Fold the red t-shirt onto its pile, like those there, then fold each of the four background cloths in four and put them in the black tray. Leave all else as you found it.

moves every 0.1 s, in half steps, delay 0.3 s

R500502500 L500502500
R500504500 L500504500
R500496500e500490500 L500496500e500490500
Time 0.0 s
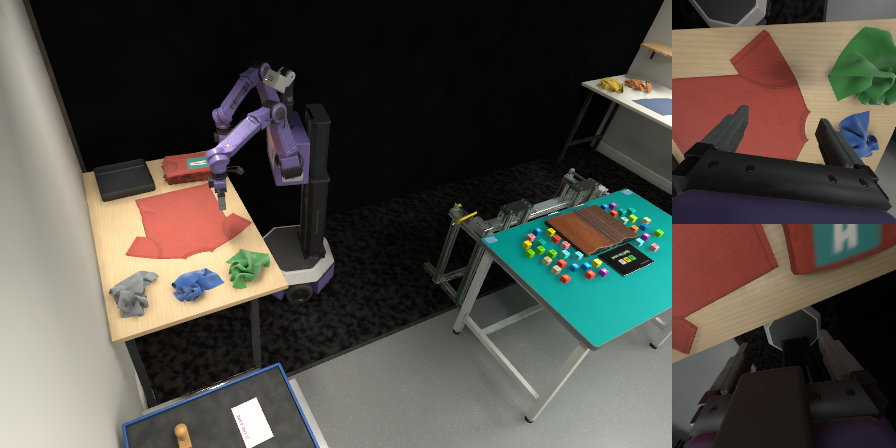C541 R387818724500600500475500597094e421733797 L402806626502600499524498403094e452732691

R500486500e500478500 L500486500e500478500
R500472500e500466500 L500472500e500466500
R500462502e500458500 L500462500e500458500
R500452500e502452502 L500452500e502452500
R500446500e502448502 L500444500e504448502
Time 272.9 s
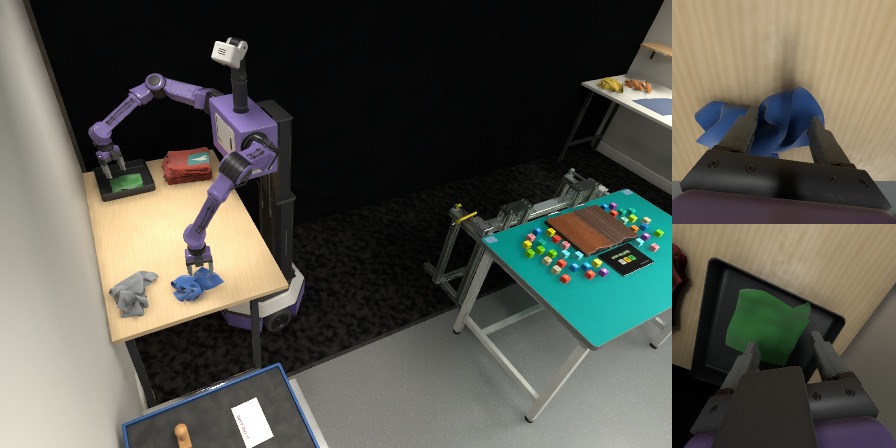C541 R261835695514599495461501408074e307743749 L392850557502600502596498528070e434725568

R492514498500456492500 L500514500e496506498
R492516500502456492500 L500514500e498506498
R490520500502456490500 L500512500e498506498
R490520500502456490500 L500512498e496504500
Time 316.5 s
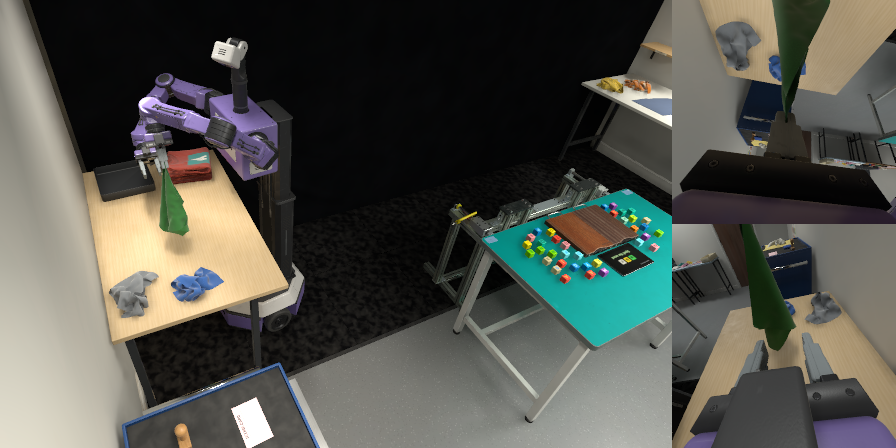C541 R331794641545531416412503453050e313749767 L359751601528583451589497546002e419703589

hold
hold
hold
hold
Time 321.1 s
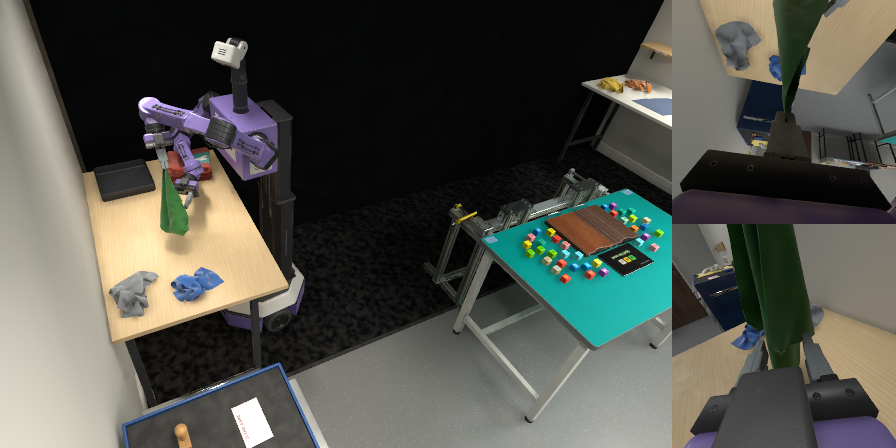C541 R360814615494521402400502507050e327801748 L359751600528583451589497546002e419703589

R500506498500500500462
hold
hold
hold
hold
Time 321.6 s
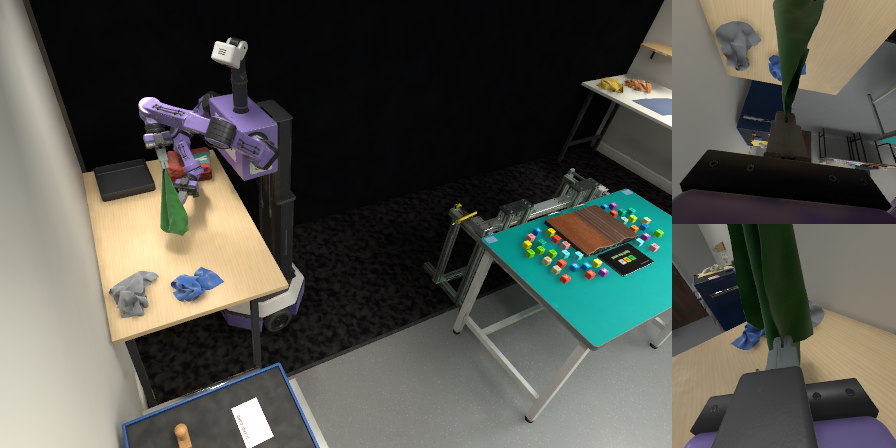C541 R360814615494521402400502507002e327802748 L359751600528583451589497546002e419703589

hold
hold
hold
hold
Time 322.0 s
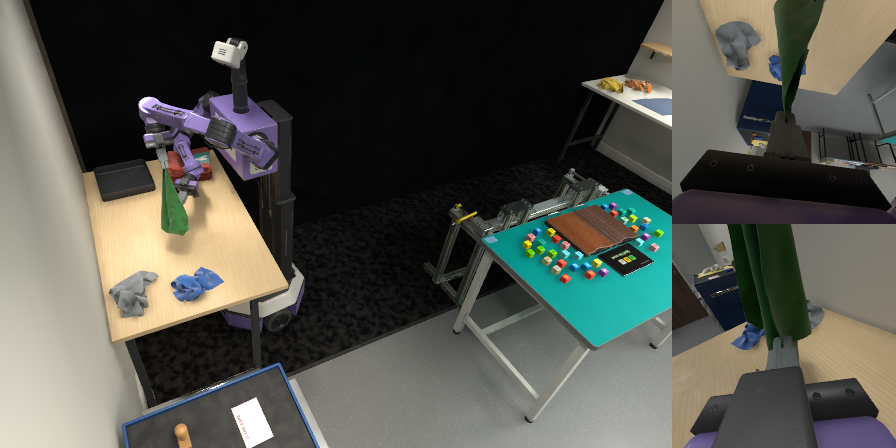C541 R360814615494521402400502507002e327801748 L359751600528583451589497546002e419703589

Re484484491
Re465464480
Re449446469
R500506500e446438461
Re448432457
Re452430454
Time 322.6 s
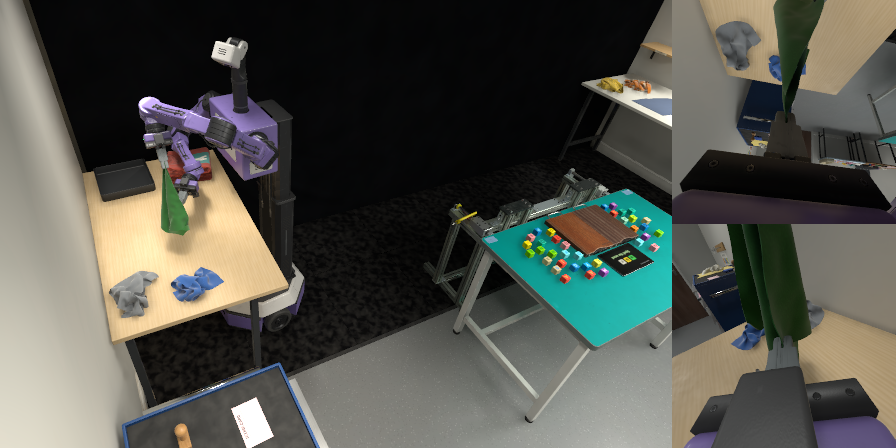C541 R360814615493521402400502507002e322797745 L359751600528583451589497546002e419703588

Re456426450
Re461422444
R500506500e467418440
Re473414435
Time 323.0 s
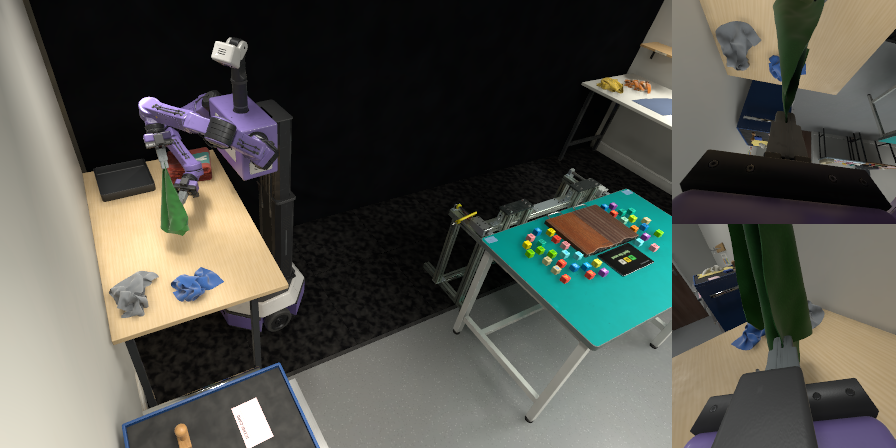C541 R361814615493521402400502507002e313785738 L359751600528583451589497546002e419703588

Re479408431
Re488406427
Re498402422
Re506404422
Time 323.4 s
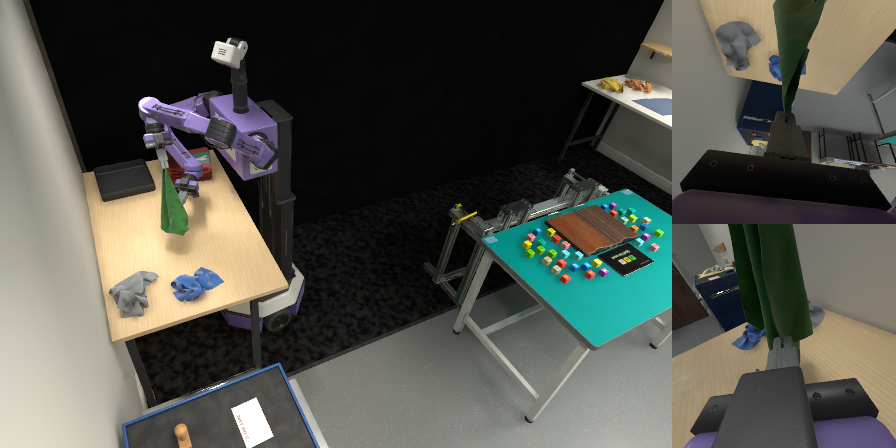C541 R361814615494520402400502507002e308770727 L359751600528583451589497546002e419703589

R494504506504498500500e507412446 L498506500
R485500513510496500500e503420482 L494508498
R473494525516492499500e497426522 L490510496
R464492532520488499500e491422552 L486512495502500500500
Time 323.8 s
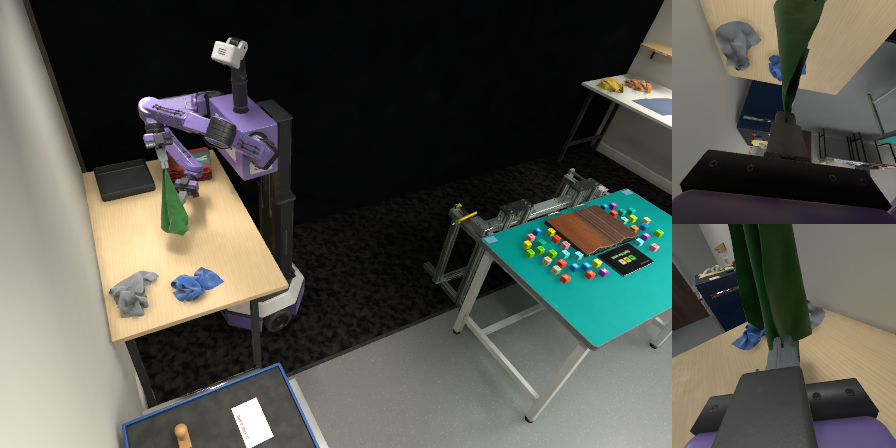C541 R360814616494521402400502506002e308754715 L359751600528583451589497546002e419703589

R454486540524484501500 L482512493
R448484541530482501500 L479516489504500502500
R444480543534482502500 L477518487504500502500
R444480543534482502500 L477520487504502504500
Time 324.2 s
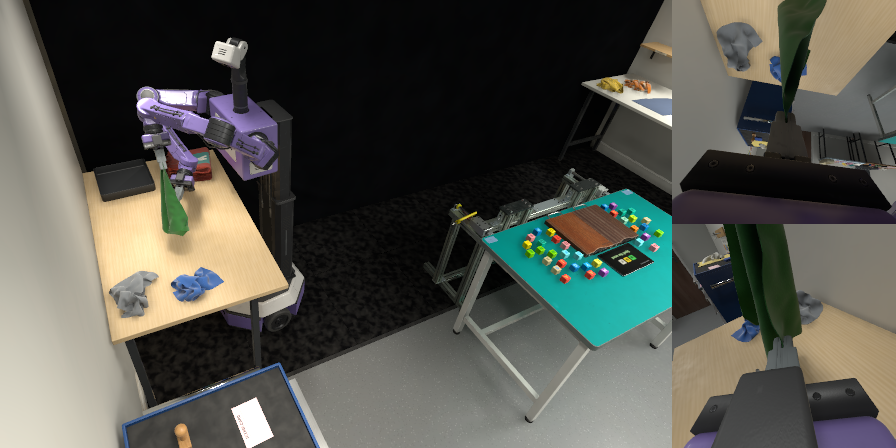C541 R355812621500531405400502500002e307740721 L357752599528583452589497546002e417704589

R442478541536482504500 L477522487504502504500
R440476539536484504500 L477524487506500504500
R438474539536486506500 L475524485506500502500
R436474537536486506500 L475524485506500502500
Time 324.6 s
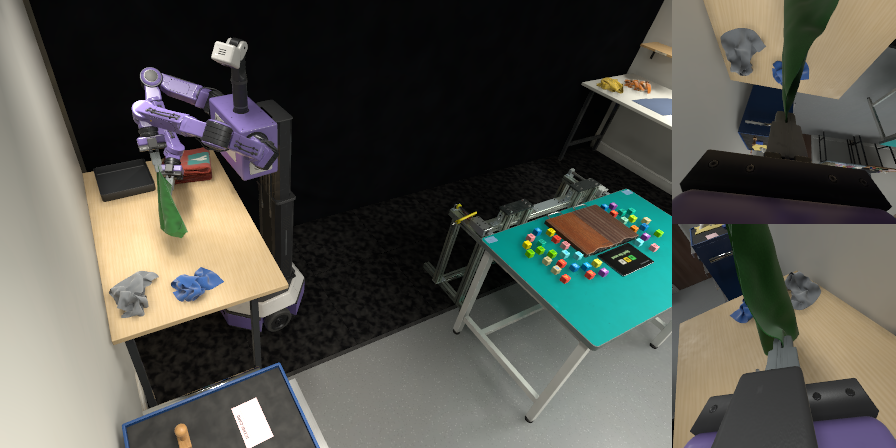C541 R345808629510550414401502490002e311723735 L353754597526585454589497546002e415706588

R436472535536488506500 L473526485506502502500
R434472535538488508500 L471528487506500504500
R434472533538488510500 L467532488506500504500
R432472531538486510500 L467534488506500504500
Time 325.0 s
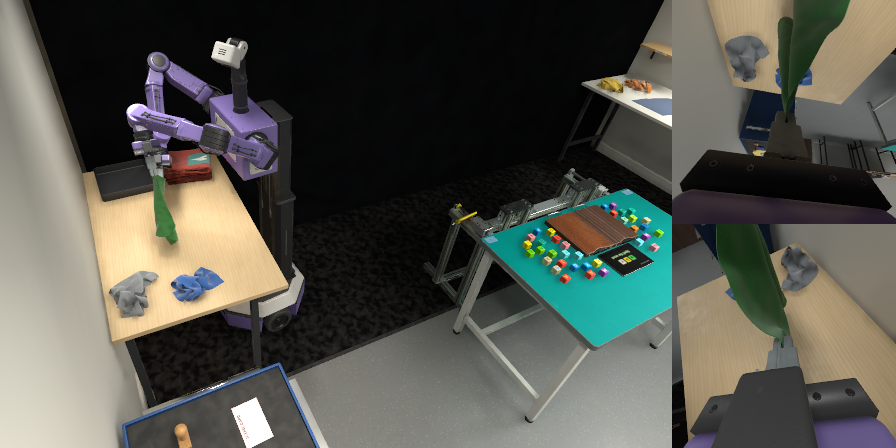C541 R334803637514567427402502482002e318710742 L348757595525587457589497546002e413709586

R432470529535486512500 L462536492508502504500
R432468529535486512500 L460538496508500504500
R433468527535484514500 L458542500508500506500
R429468524535484514500 L456544502508500506500
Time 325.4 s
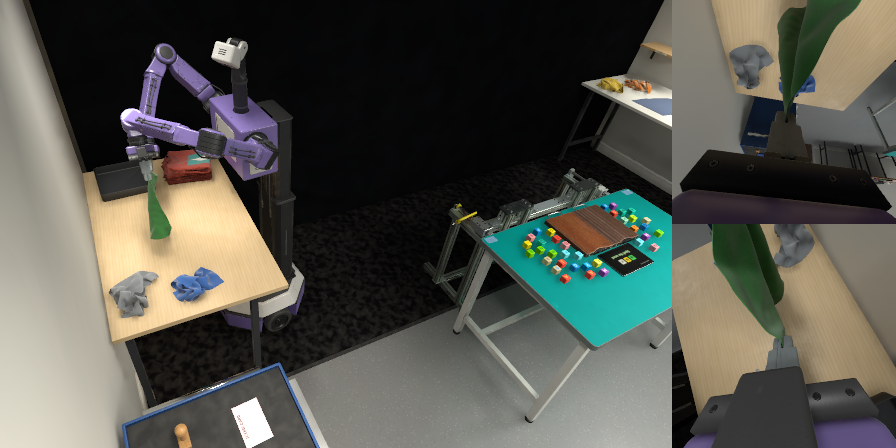C541 R323797643515582444403501475002e325701742 L342762593523589461589497546002e409714586

R429468520535482514500 L452548504510502506500
R427468518535482514500 L450548504510502506500
R433470517533482514500 L452548504510500506500
R439474515529484513500 L456544504508500506500
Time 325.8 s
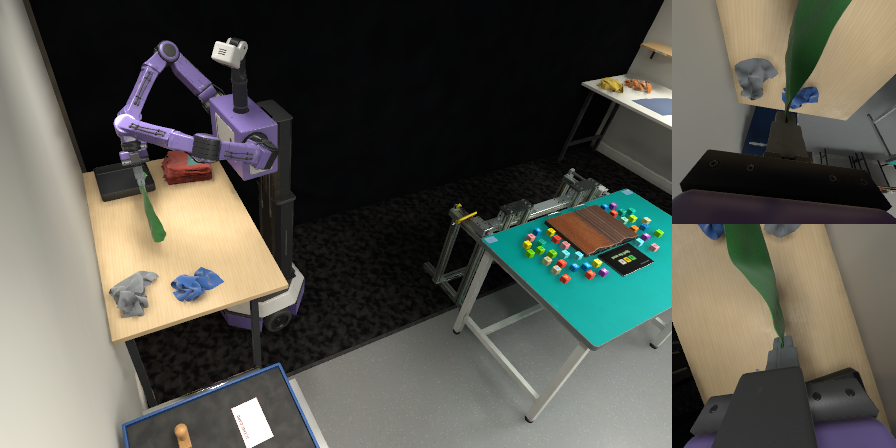C541 R311790649513592464406500467002e329697737 L334769593521592466589497545002e404720586

R451480512523486511500 L466538504506500504500
R461484510520488509500 L474530505506500502500
R478492505 L484520503
hold
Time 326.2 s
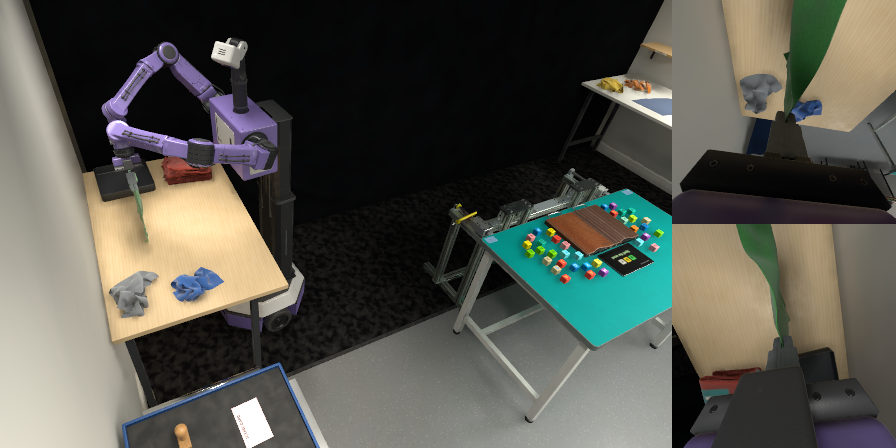C541 R299785653509598482409500458002e330696730 L326776593518594470589497545002e398726588

hold
hold
hold
hold
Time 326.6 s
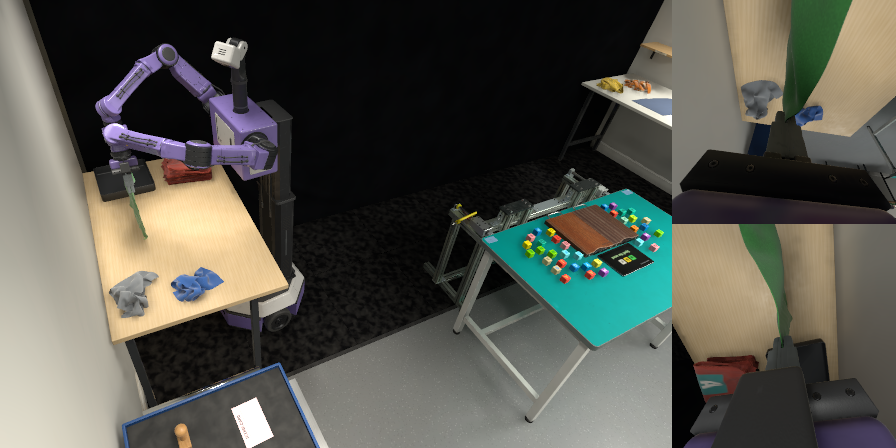C541 R296783653507599488411501455002e330697727 L324778594518594472589497545002e397727589

hold
L500504498
hold
hold
